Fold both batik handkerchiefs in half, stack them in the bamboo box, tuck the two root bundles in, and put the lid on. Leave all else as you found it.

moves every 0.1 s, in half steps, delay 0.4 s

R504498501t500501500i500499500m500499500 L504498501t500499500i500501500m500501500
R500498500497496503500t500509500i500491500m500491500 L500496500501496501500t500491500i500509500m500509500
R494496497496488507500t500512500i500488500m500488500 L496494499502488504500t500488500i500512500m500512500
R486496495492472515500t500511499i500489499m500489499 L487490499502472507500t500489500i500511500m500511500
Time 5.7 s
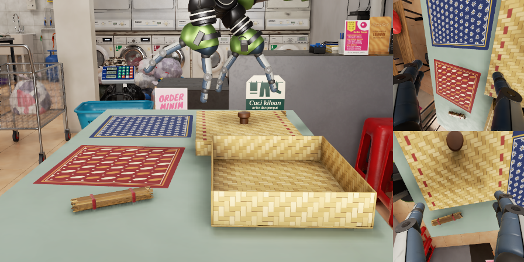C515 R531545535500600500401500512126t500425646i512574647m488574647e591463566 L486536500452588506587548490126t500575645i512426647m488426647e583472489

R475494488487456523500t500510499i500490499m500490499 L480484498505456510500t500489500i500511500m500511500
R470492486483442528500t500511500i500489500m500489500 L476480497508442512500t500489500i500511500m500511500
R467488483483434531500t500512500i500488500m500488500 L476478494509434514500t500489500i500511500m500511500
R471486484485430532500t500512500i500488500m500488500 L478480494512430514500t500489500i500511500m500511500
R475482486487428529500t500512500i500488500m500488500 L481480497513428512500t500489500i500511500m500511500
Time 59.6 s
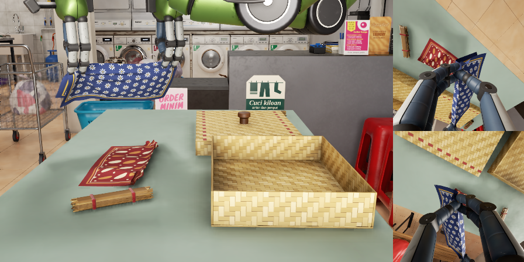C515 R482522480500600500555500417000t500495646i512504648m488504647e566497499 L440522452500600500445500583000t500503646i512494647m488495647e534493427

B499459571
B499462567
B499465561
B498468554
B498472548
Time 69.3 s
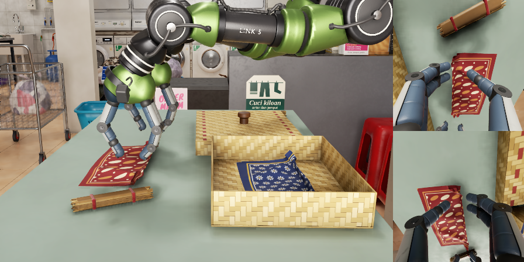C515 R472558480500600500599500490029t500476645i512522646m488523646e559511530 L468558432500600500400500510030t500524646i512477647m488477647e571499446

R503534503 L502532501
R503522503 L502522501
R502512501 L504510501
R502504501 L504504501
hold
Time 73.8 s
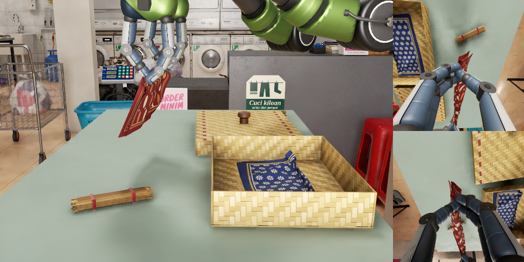C515 R485522470493600500599507492000t500495646i512503647m488504648e561509522 L481522422493600500401493508000t500501645i512495647m488500646e578505441

R594500429500496513500 L600500431500496513500
R575498443501496511500 L580500445501496511500
R554498461 L558500461
R528500480501498504500 L531498479
R513500494 L513498492
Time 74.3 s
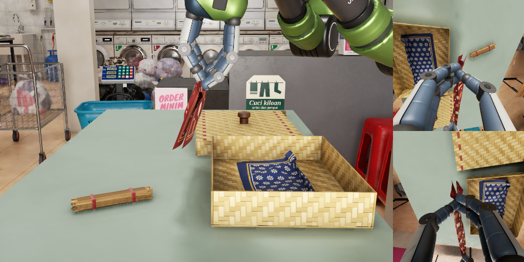C515 R508522452482598501598518495000t500495646i512503647m488504648e573511517 L506522404481598501402481505000t500501645i512495647m488500646e597515437

hold
R501498503
hold
hold
hold
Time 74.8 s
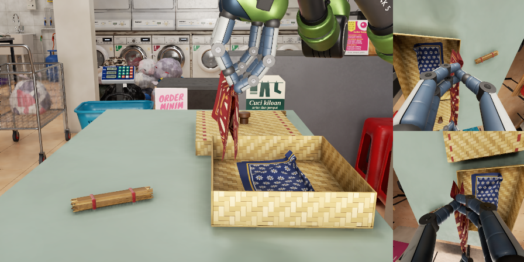C515 R513522448479598501598521496000t500495646i512503647m488504648e577511515 L511522400479598501402479504000t500501645i512495647m488500646e602518436

hold
hold
hold
hold
hold
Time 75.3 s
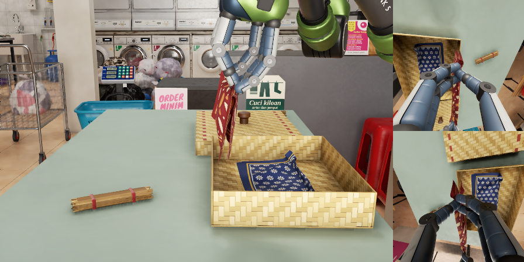C515 R513522448479598501598521496000t500495646i512503647m488504648e577511515 L511522399480598501402480504000t500501645i512495647m488500646e602518436

hold
hold
hold
hold
hold
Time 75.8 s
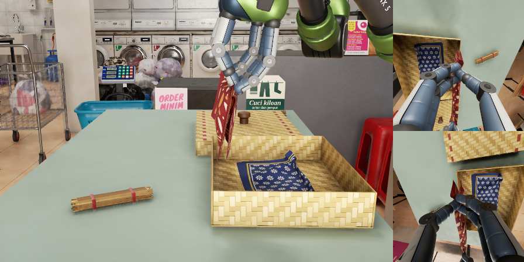C515 R513522448479598501598521496000t500495646i512503647m488504648e577511515 L511522399480598501402480504000t500501645i512495647m488500646e602518436

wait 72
R503512503 L503512503
R506530502 L506528502
R514558503 L512556502
R523578502 L521576501
R535588502 L535588502
R549586500498500499500 L549586500
R559582499499500497500 L559582499499500497500
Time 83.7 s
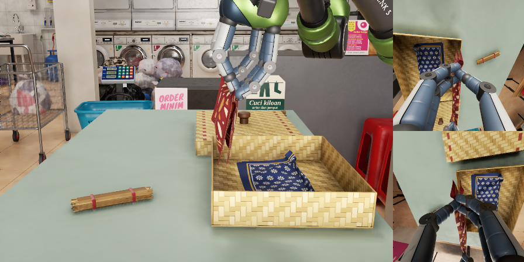C515 R513526448479598501598521496000t500495646i512503647m488504648e578512516 L512526399480598501402480504000t500501645i512495647m488500646e604519437

R566578500498500493500 L566576500499500496500
R568574500498500489500 L568574500499500489500
R568572500499500485500 L568572500499500485500t500479486i500518490
R568572500498500480500 L566570500498500480500
R566568500498500480500 L566568500498500480500
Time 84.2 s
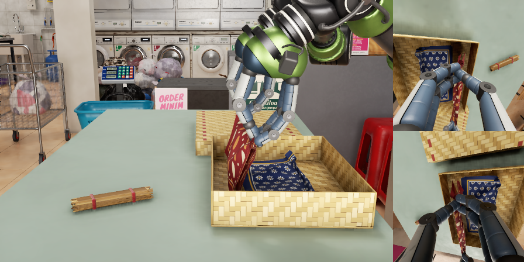C515 R523544447481598501598519496000t500495646i512503647m488504648e584517523 L521544399481598501402481504000t500499644i512498646m488501646e616524443

R561558500498500480500 L561558500498500480500
R557546501500500483500 L557546501500500483500t500506502i500498501m500495501
R544530501498500487500 L544530501498500487500
R530518500499500489500t500526484 L532518500499500491500
R516510501t500517489i500489493m500486491 L516508501t500507501i500496500m500493500
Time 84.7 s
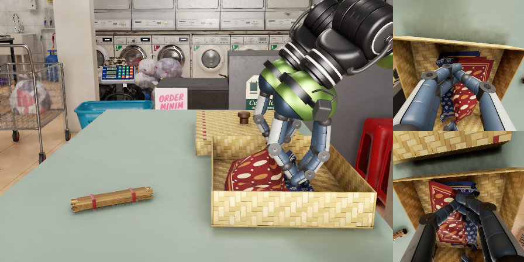C515 R538560447493600500600507496000t500495646i512503647m488504648e588519527 L536560399493600500400493504000t500499644i512498646m488501646e624526448

Rt500500497i500503498m500502497 Lt500513501i500490500m500487501
Rt500487500i500514500m500513499 L504500501t500516501i500487500m500484501
Rt500484501i500515501m500515500 Li500489500
Rt500486501i500513501m500513500 Lt500506500m500493500
Rt500495500i500505500m500506500
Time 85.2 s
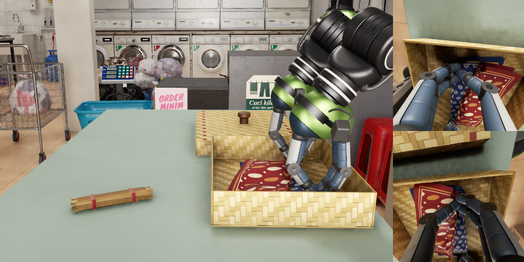C515 R544564447500600500600500496000t500494644i512505645m488505646e589520527 L542564398500600500400500504003t500511645i512490647m488491647e627526449

Ri500501500
R502496501 L499496502
R502488501 L499488502
R501476503 L501476503
R501456503 L501456503
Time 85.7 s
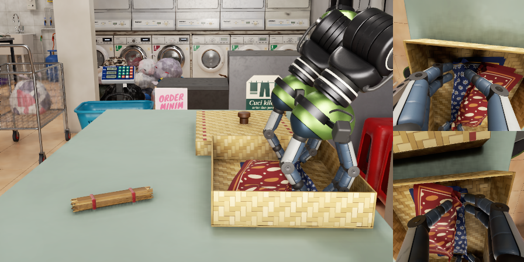C515 R544564447500600500600500496022t500480645i512519646m488519646e589520527 L542564398500600500400500504020t500519645i512482647m488482647e627526449

R501438503 L501438503
R502424501 L501424503
R501422503 L501422503
R501436503 L501434503
R501454503 L501454503501500498500
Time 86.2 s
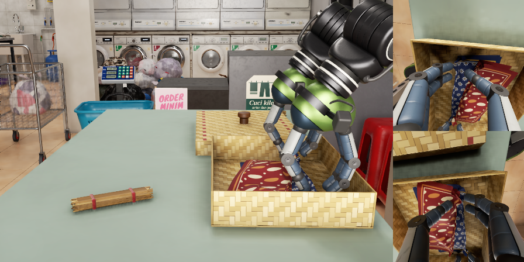C515 R544558447500600500600500496021t500480645i512519646m488519646e589519526 L542558398499600500400499504021t500519645i512482647m488481647e626526449

R501474503 L501474503
hold
L501494503
hold
hold
